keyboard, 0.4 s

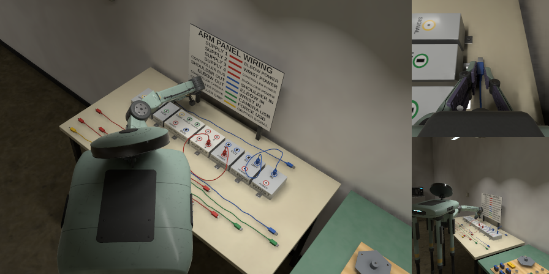R -89 1553 1666, -49 76 42, 65 0 76, 15. Base. Camera 1586, 4 74 67, 100 -6 0

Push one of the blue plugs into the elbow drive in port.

> d25 r74 s27 k3 l4 x15
